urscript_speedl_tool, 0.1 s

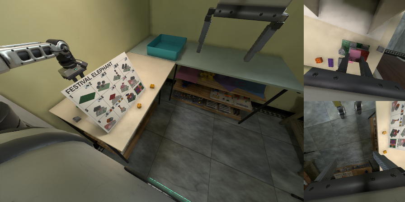R 193 124 279, 0 100 0, -91 0 42, 110. L -411 398 465, 0 100 -1, -40 0 -92, 30. Base. Head 25 50. Camera 1343, 0 77 64, 100 0 0

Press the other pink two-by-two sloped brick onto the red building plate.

speedl(in_tool([0.000, 0.000, 0.000, 0.00, 0.00, 0.00]), a=5) # right
rq_move(0) # right
speedl(in_tool([-0.014, -0.005, 0.112, 0.00, 0.00, 0.00]), a=5) # left
rq_move(255) # left
set_base([0.000, 0.000, 0.00])
set_head([0.00, 0.00])
